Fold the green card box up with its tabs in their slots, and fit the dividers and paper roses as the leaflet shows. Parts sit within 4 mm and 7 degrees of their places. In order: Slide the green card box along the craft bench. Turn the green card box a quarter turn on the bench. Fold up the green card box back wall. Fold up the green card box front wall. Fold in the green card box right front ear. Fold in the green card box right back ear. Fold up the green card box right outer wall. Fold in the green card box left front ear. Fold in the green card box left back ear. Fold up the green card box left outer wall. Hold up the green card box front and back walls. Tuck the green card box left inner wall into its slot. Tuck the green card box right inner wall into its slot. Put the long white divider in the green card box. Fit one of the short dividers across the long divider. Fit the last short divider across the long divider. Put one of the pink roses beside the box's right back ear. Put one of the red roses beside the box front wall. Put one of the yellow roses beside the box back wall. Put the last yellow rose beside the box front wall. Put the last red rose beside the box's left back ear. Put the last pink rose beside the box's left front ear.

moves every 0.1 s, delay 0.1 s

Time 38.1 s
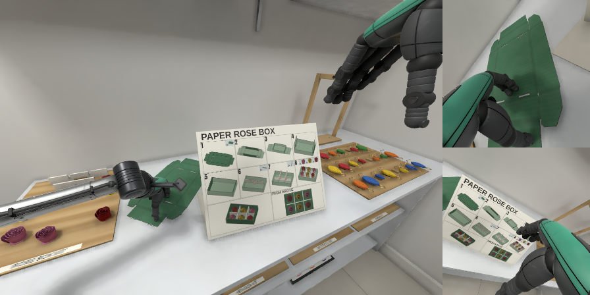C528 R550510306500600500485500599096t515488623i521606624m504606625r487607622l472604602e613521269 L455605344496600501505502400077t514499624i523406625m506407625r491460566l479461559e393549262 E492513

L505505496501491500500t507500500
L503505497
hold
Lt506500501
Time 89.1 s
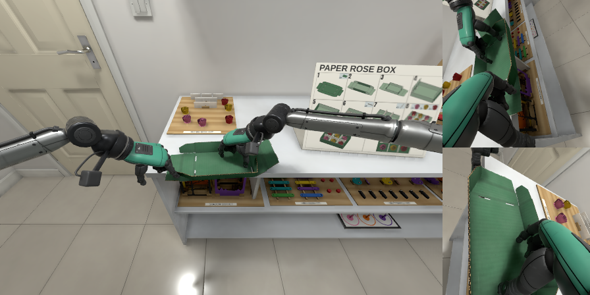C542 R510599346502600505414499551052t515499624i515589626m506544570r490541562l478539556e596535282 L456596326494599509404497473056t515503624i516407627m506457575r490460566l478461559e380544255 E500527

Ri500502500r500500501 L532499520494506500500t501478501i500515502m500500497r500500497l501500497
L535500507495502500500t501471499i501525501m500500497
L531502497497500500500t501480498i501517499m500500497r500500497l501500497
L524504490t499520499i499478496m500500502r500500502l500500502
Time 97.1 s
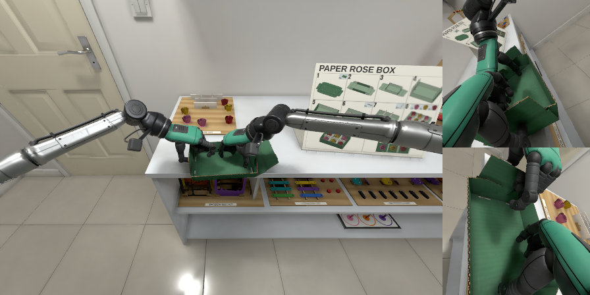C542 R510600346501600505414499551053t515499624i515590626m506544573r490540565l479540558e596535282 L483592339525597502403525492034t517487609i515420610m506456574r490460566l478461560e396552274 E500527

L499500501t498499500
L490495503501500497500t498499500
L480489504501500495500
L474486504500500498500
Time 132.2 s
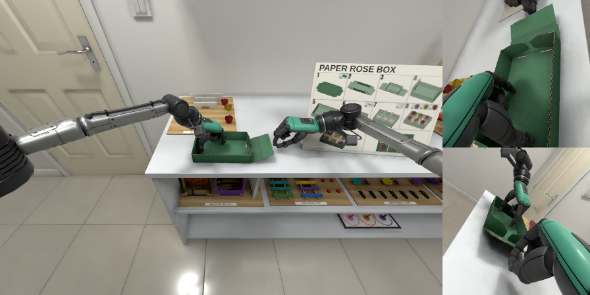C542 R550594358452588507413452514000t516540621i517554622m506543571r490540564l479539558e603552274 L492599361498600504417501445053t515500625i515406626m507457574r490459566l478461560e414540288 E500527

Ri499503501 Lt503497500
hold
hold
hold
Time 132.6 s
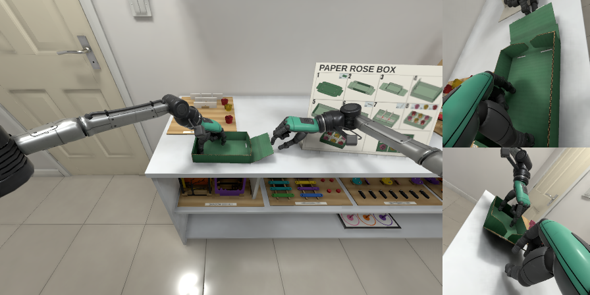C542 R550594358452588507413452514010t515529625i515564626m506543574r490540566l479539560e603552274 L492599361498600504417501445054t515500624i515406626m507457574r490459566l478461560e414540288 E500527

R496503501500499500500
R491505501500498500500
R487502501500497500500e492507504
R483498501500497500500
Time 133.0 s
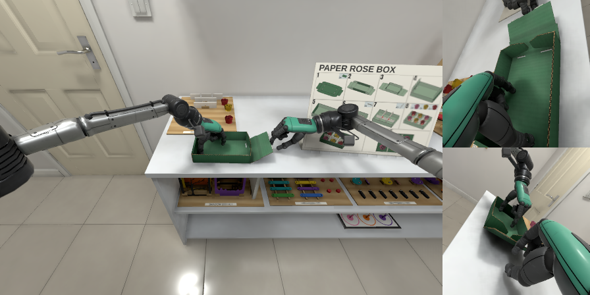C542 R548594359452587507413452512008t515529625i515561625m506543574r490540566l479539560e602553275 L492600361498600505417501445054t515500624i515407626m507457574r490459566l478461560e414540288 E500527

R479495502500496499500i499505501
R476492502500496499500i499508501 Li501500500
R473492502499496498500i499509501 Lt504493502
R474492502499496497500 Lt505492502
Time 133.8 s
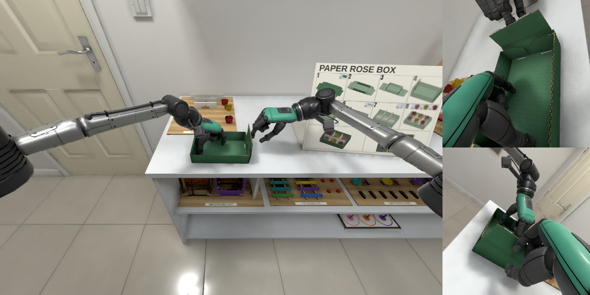C542 R531586359455589502411455503010t515528625i515565625m506543574r490540566l479539560e594552281 L492600361498600505417501445056t515503624i515407625m507457574r490459566l478461559e414540288 E500527

R486502502500499495500 Lt501483501i501514501m500500497r500500497l501499497
R488504502500500496500 Lm500500497r500500497
R492506501499500497500i499503501 Lt501487501i500506500m500500497r500500497l501500498
R495508501499500497500e498497502 Lt501491501i500501500m500500497r500500497l500500498
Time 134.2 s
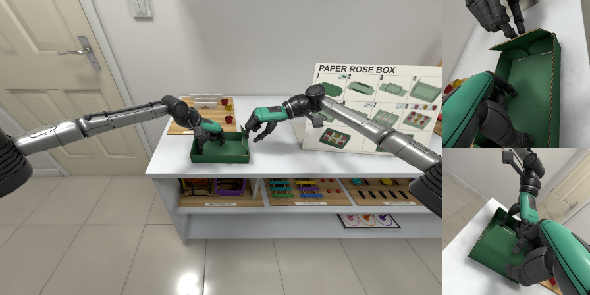C542 R526587360461592502408461502009t515528625i516562625m506543574r490540566l479539560e591550283 L492599362499600505417502445049t514500625i515415626m507456570r490459562l479460556e413541288 E500527

R497506501i499504501 Lt501493500i500498500m500500497r500500497l500500498
Ri499503501 Lt501495500i500496500r500499498
Ri499503501 Lt501496500i500495500l500499499
Ri499504501 Lt502497501i500495500m500500501r500499501l500500501
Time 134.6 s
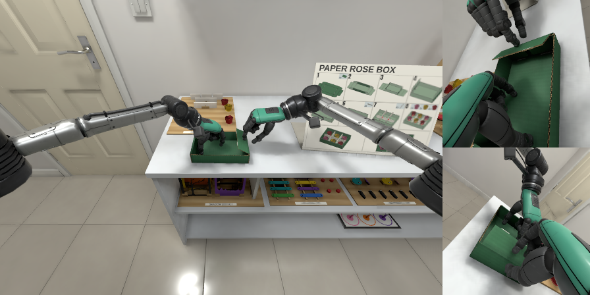C542 R525588360463593501407463502010t515528625i515564626m506543574r490540566l479539560e590549284 L492599361499600505417502445049t513499624i515415626m507456566r490459559l479460554e413540288 E500527

R498503502 Lt502498501i500494500m500500503r500500502l500500502
R493506502 Lm500500504r500500503l500501503
R489508502500499499500 Lt502498500i500497499r500501503
R490508502500499495500i500503500 Lt501495501i500500499
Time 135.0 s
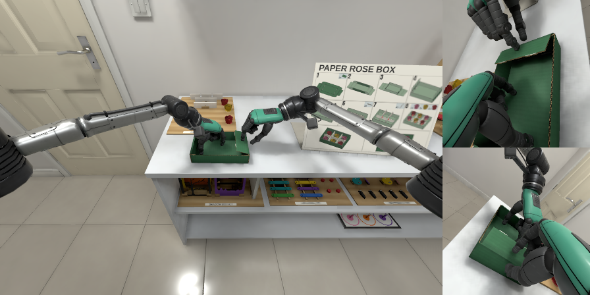C542 R523589360463593501407463502011t515528625i515565626m506543574r490540566l479539560e590550284 L492599361499600505417502445052t513500624i515411626m507457570r490459562l478460556e413540288 E500527

R494507502500500490500 Lt502492501i501504500m500500499r500500499l501499499
R496507501500500487500i500501499 Lt501494501i500502501m500500498
R496509501499500485500 Lt501495500i500500501
R496510501499500483500t500501500i500500499 Lt501496500
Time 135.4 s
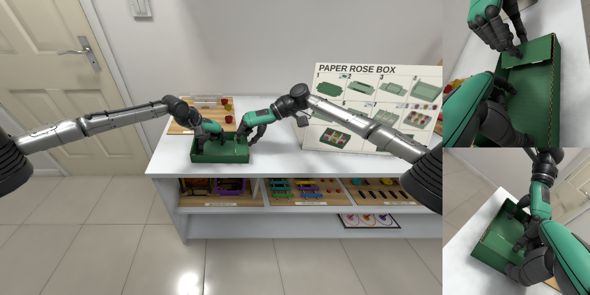C542 R521592360477597501403477501012t515528625i515567625m506543574r490540566l479539560e587548286 L492599361498600505417501445052t513500624i515410626m507456569r490459562l479460556e414540288 E500527

R496511501500500481500t500503499 Lm500500501
R496512501500500481500t500508498i500496499m500500499r500500499l500500499e486485508 Lr500500501l500501501
R496512501499500482500t501509498i501494499m500500497r500501498l500500498e483486507 Lt501497501i500499500
R497509501500500486500t501509498i501494499r500500497l500500497e486490506 Lm500500501
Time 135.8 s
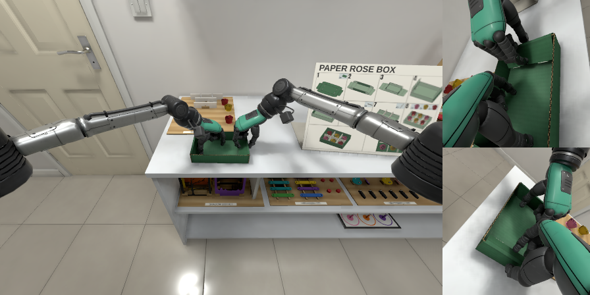C542 R521596360505600500400505502010t515529624i515565624m506543573r490540565l479539559e581542289 L492599361499600505417502445052t513500624i515410626m507457569r490459562l479460556e413540288 E500527

R497506501500500490500t501510498i501495500m500500497r500500497 Lt502498500i500498499m500500502r500500501l500500501
R498504501500500494500t501511497m500500497r500500497l501501498 Lt502495501i501501500
Rt501512497i500496499l501501498 Lt502493501i501503500m500500499r499500499l500500499
R499503501t501513496i500495498m500501498r500501498l500501498 Lt502494501i501502500m500500497l500499498
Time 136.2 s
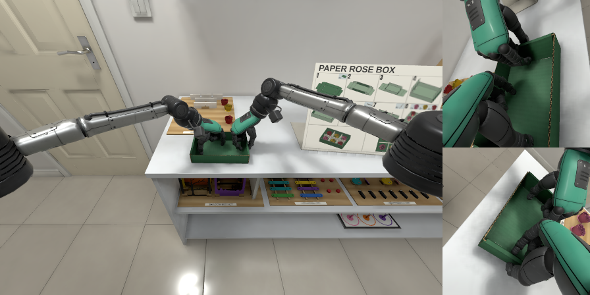C542 R521598360518598500402518502005t515531624i516560624m506543570r490540562l479539556e576539291 L492600362499600505417502445053t513501624i515410626m507457571r491459563l479461557e413541288 E500527

R501503501t501514496i500494498 Lt502495501i500501500m500500498
R502503501t501515496i501493498 Lt502496501i500499500l501500500
R503502501t502515496i502491498 Lt502497500m500500501
Rt502515495i502490497 Lm500500502r500500501l501501501
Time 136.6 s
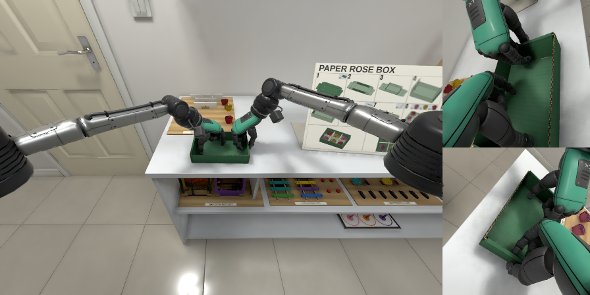C542 R522598360518598500402518502003t515534624i516560624m506544568r490541560l478540554e577539291 L492600361498600505417501445052t514500624i515410626m507457569r490459562l479460556e414540288 E500527

Rt502516495i502487496 Lt502498500i500499500r500500502l500500501
Rt502517494i502485495m500500499 Lm500500502l500500502
hold
Rt502519493i502485494r500501499 Lr500500501
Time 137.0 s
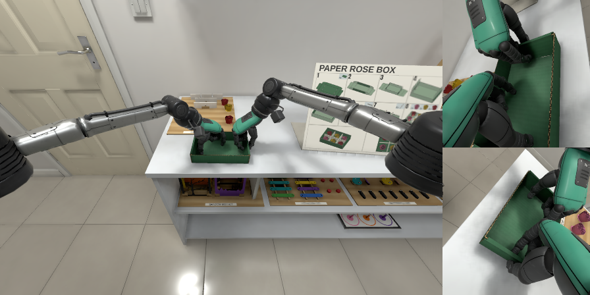C542 R522598360518598500402518502000t516536623i516558624m506544567r490541560l478540554e577539291 L492600361499600505417502445052t514500624i515409626m507457571r490459563l478460557e413540288 E500527

Rt502520492i502486494m500500499l501500499 Lt502498501i500498500m500500501
Rt502519492i502488495r500501499
Rt503520492i503487495r500500499 Lr500500501
R498502501t503521491i503486494m500500499l500501499
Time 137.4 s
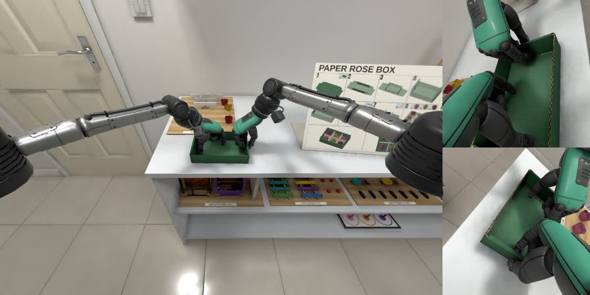C542 R523598360518598500402518502000t516538623i517554623m506544566r490542559l479540554e577539291 L492600361499600505417501445054t513501624i515408626m507457572r490459564l478460558e413540288 E500527

R498504501t503523491i502484493r499500499 Lt502496501i500501500
R498505500t503524490i502482492 Lt502495501i500503500m500500499r500500499
R498505500t503525489i503481491m500500499r500501499l500500499 Lt502494501m500500498r500500498l501500498
Rt504526488 Li500503500m500500497r500500497
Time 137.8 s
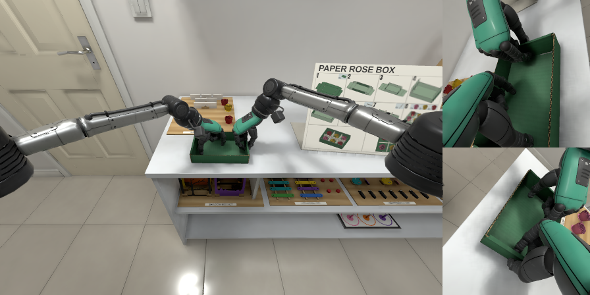C542 R523598360518598500402518502000t516539623i516554623m507544565r490542558l478541553e577539291 L492600362498600505417501445053t513500624i515409626m507457571r490459564l479460557e414541288 E500527

Rt504527487i504480490m500501499r500501499 Lt502495500i500502500
Lt502496500i500501500l500500499
Lt502497500i500499500
Rt504523490i503484493m500500499r500500499l500501499 Lt502498501m500500501r500500501l500500501
R498504501t503516494i502489496 Lm500500502
R499504500499500502500t500505498i499496498l501500500 Lr500500502l500500502
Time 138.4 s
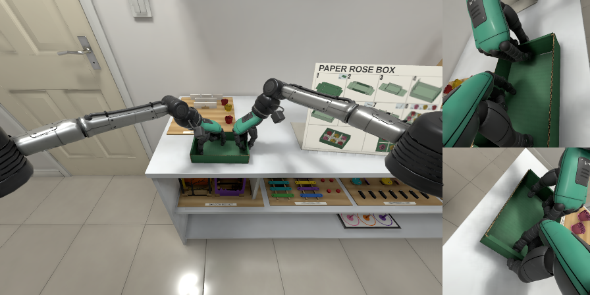C542 R523598360518598500402518502000t517539623i520554623m507545564r490543557l478542551e577539291 L492600361499600505417502445053t513500624i515409626m507457570r490460562l479460556e413541288 E500527

R499502499499500503500t499500500i498500500m500500501r500500501l500499501 Li500499500m500500502
R499497499500499506500t499499500i499501500m500500501
R500489500500499511500t500501500 Lr500500501
R501482501500500514500t500501499i499501499
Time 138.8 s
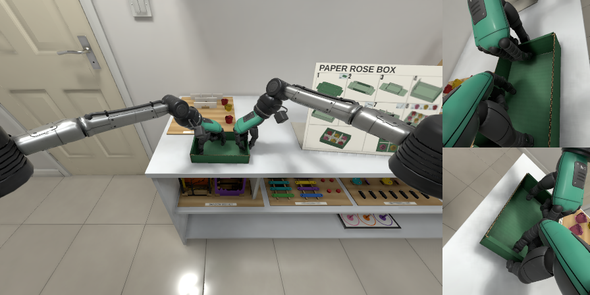C542 R523597360512599500401512501000t516535624i517556624m507545564r490543558l478541552e579540290 L492599361498600505417501445053t514501624i515409626m507457572r490460564l478460558e414540288 E500527

R502478501500500514500t500500499i499502500 Lt501497500
R502476501500500514500t500491499i499510501m500500502r500500502l501500502 Li500501500r500500499
R501476501500500513500t500488500i499511502r500498503l501498503 Lm500500499
R501485501t500490501i499509502m500498505r500499503l500499503 Li500501500
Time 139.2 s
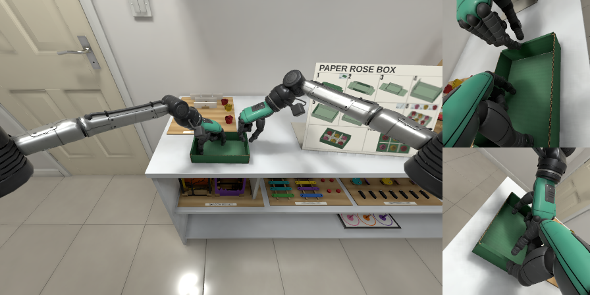C542 R523587360491600501400491502007t516531623i516562624m507545565r490543559l478541553e585541288 L492600361498600505417501445053t514500624i515409626m507457572r490460564l478460558e414540288 E500527

R501496501499500502500i499505501m500499504r500497504 Li501500500
Rt499499501m500500502l500500502 Lt501498501
R499501501m500500502r500499503 Li500499500m500500501
Ri500501500m500500502r500500502l501500502 Lr500500501
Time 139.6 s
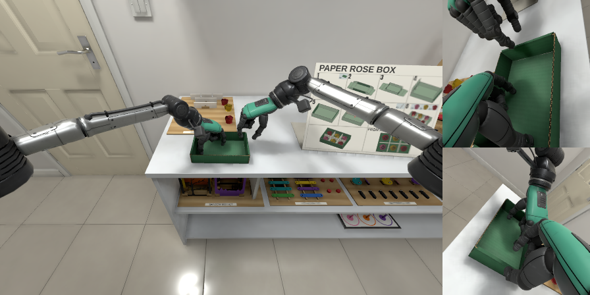C542 R523584360487599500401487502018t515523624i515569625m507544569r490539563l478540556e586541287 L492600361498600505417501445053t514501624i515409626m507457571r490460564l478460558e414540288 E500527

hold
R505504501500500499500m500500502r500501502l500500502 Ll501500501
R514509500500500497500m500500502e507498497 Lt502497500i500501500l501500500
R516512499500500497500m500500502l500500501e508498496 Lt501496500i500502500m500500499r500500499
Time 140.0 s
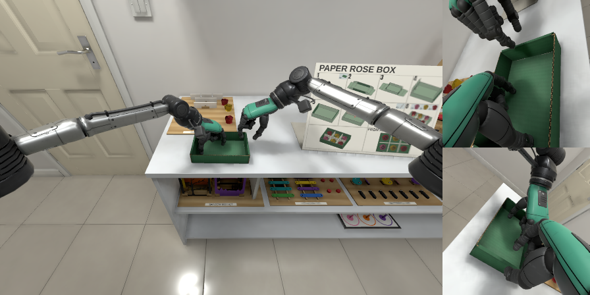C542 R524585360488599500401488501018t515523625i515570625m507543572r490540566l478540558e587542287 L492600361498600505417501445054t514501624i515408626m507457572r490460565l479460558e414540288 E500527

R510511500500500497500m499500502 Ll500500499
R503510501 L499502499
R501509501m500500501 L499489499t501497501i500501500
R500506501 L497474499t502498501
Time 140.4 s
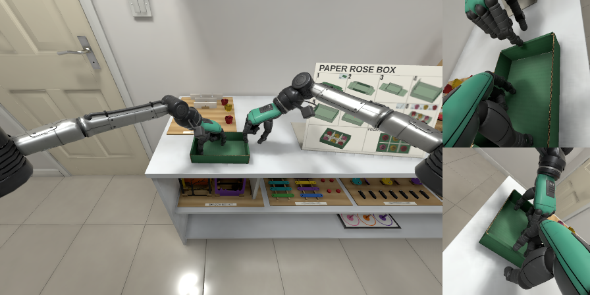C542 R528590359491600500400491502018t515523625i515570625m506543574r490540566l478540559e588541286 L492599361498600504417501445051t514499624i515409625m507457571r490460564l479460557e414540288 E500527

R500505499 L491465498t501502500i500498500m500500503r500500502l500500502
Ri499500500 L480466496t501500500i500499500
R501504500 L467467496r500500502e476486486
R501501501 L456474496499499500500i500501500e472489482
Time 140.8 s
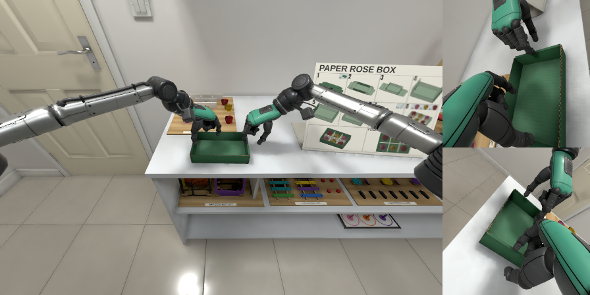C542 R528590359491600501400491501018t515523625i515570625m506543574r490540566l478540559e588542286 L487587360499600505417502445052t515499625i515408625m507457574r490460565l478460559e408536285 E500527

R500495501i500499500 L449485498499497500500t500499500e472495480
R501492500 L448493503499493499500e475498480
R504493499 L449495509500487499500t500493500i500508500m500500499r500500499
R508495498 L455497513500483500500t500499500i500502500m499500500r500500501
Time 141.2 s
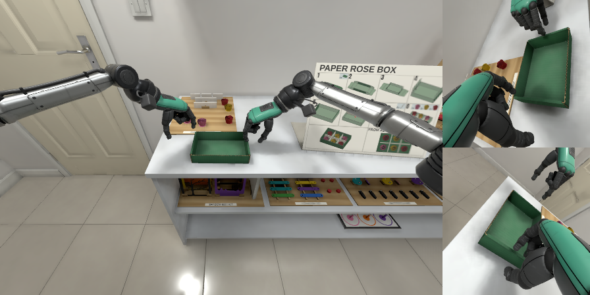C542 R529588359491600500400491501018t515523625i515570625m507543574r490540566l478540559e589541286 L464579360500600505422503438050t515497625i515409625m507457574r490460566l478460559e397533277 E500527

R510496498 L463499515500482500500t500494500i500506500r500500499
R512496498 L469500515500481500500t500501500i500498500m500500501r500500501
R513495497 L472500515500481500500
R515493496 L475499515500481500500
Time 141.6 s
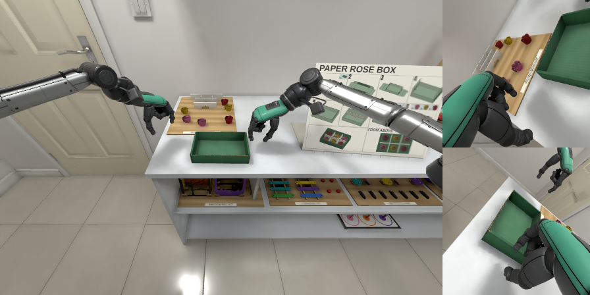C542 R533586358491600500400491502018t515523625i515570625m507543574r490540566l478540559e591541284 L448578366499600505442503419044t515494625i515413626m506457574r490460566l478460559e392532272 E500527

R517492495 L476498516501481500500
R516492493 L477499516501481500500e502494502
R513493489499499500500 L477500515500481500500
R509494487499497500500 L478500515501481499500
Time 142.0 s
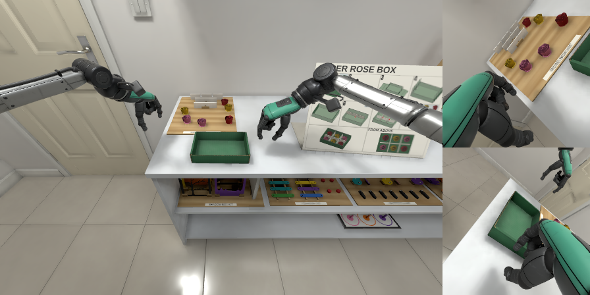C542 R540583356491600501400491501018t515523625i515570625m507543574r490540566l478540559e596540281 L437578373499600505468504405046t515495625i515412626m506457575r490460567l478460559e392531272 E500527

R506495488500495501500 L478500515501481499500
R504497489500493501500t500498500i500502500 L478500515500481500500
R503498491499493501500 L478500515500481500500
R502498493499493501500 L478500516501481500500
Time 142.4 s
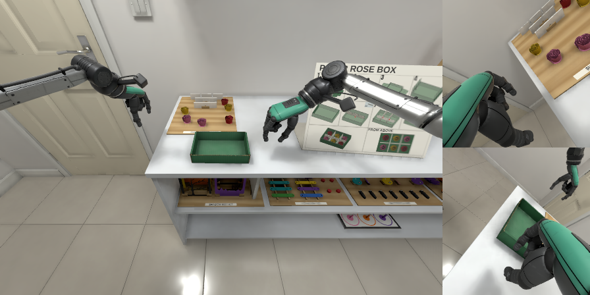C542 R543581351490600500401490493019t515523625i515571625m507543574r490540566l478540559e600539279 L427577380499600504496504400046t515495625i515412626m506457575r490460567l478460559e394530275 E500527

R502498493500493501500e500497501 L478499516501482500500
R502499493500493501500 L477499515500481500500
R502498494499493501500 L477499515500481500500e516496513
R502499494499493501500 L477500515501481500500e517496512
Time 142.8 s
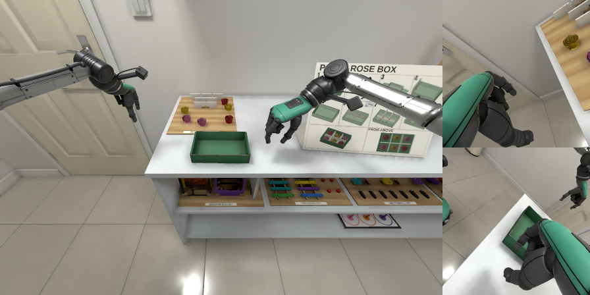C542 R543580347489599498402489483021t515522625i515572625m507543574r490540566l478540559e600539278 L417577387498600504525504403046t515495625i515412626m506457575r490460567l478460559e399530279 E500527

R502499494500493501500 L476499516501481500500
R502498493500493501500t500497500i500503500 L476498515501482500500
R502498492499493501500 L477498514501483500500t500493500i501508500m500500499r500500499
R501498494499495501500 L483498510500488501500t500499500i500502500
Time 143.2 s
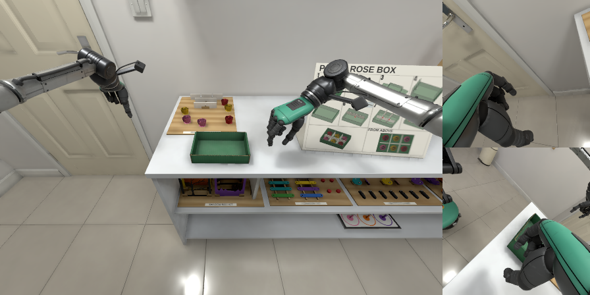C542 R544580345487599497405487473023t515520625i515574625m507543574r490540566l478540559e599539279 L407577394498600505551505414046t515495625i515412626m506457575r490460567l478460559e408529285 E500527

L493499504500494501500t500495500i500505500
Lt500501500i500498500
Li500499500
Lm500500501
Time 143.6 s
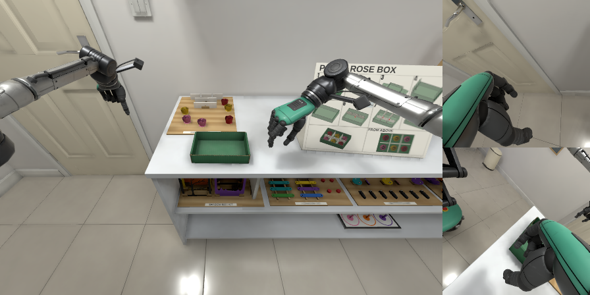C542 R544579344487599495406486470025t514519625i515575625m507543574r490540566l478540559e599539279 L403577396497600504558505419040t515491625i515416626m506457574r490460566l478460559e414530288 E500527

hold
hold
R501500499
hold
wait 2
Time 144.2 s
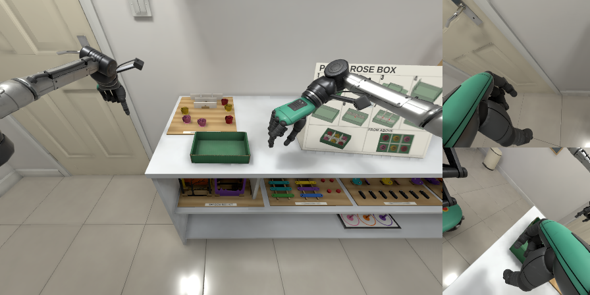C542 R545579344487599495406486470025t514519625i515575625m507543574r490540566l478540559e599539279 L403577396497600505558505419042t515492625i515415626m506457575r490460566l478460559e414530288 E500527

Li500498500
Lt500504500i502493500m499499511
Lt500512500i505487500m498486534
Lt500517499i506483499m499456547
Lt500515498i506490499m501443536
Li504493498m502458514
